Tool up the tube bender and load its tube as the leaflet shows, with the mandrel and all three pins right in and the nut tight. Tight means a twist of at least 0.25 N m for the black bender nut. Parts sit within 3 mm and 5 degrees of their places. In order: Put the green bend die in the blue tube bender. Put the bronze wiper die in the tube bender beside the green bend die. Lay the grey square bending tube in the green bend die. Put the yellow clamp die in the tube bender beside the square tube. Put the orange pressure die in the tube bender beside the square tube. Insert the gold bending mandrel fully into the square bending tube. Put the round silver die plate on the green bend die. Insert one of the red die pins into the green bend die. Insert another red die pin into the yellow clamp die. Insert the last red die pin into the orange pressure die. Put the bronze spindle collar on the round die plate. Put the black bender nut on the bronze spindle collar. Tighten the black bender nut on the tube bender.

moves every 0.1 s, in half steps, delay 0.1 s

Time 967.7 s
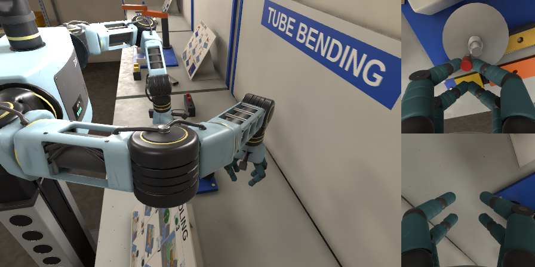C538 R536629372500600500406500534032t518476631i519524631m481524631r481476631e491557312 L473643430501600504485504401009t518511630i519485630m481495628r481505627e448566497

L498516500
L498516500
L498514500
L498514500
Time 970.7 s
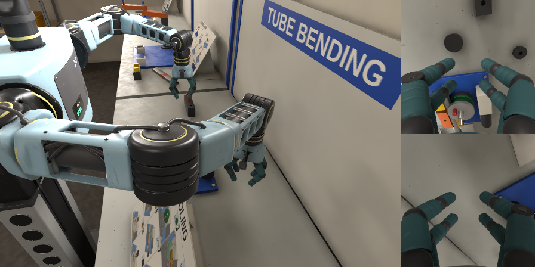C538 R536629372500600500406500535032t518476631i519524631m481524631r481476631e491557312 L487625483500600501600500504035t518525631i519474631m481474631r481525631e416561514

L528502613500390498500
L525506615500390498500
L526526613500392500500
L524546607500396500500e531508495
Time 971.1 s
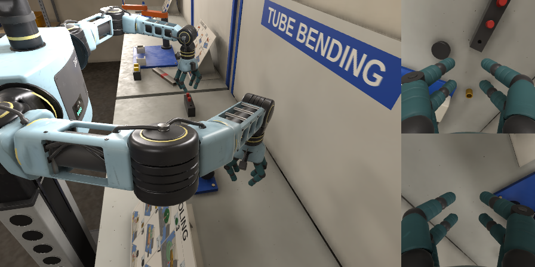C538 R536629372500600500406500534032t518476631i519524631m481524631r481476631e491557312 L492625503500600500576500565035t518525631i519474631m481474631r481525631e416561514

L520572584502418500500e536512491
L513586559502442498500
L507580531502468498500
L502560514
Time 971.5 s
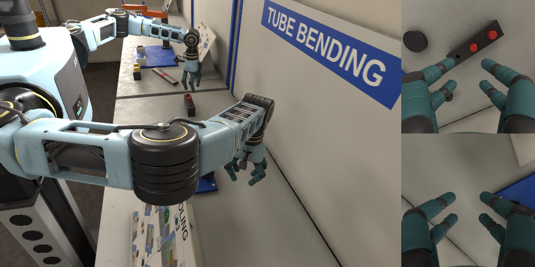C538 R536629372500600500406500535032t518476631i519524631m481524631r481476631e490557312 L495634518499600499538501593035t518525631i519474631m481474631r481525631e420563513

L500536502
hold
hold
hold
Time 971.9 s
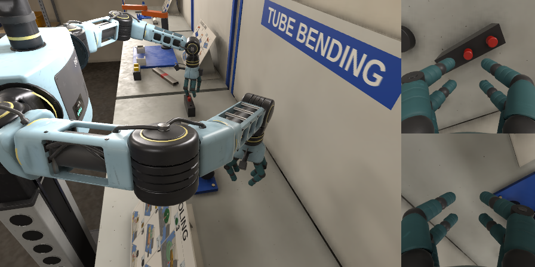C538 R536629372500600500406500534032t518476631i519524631m481524631r481476631e490557312 L496642520500600499531501595035t518525631i519474631m481474631r481525631e422565512

hold
L500508498
L500518498
L500536498
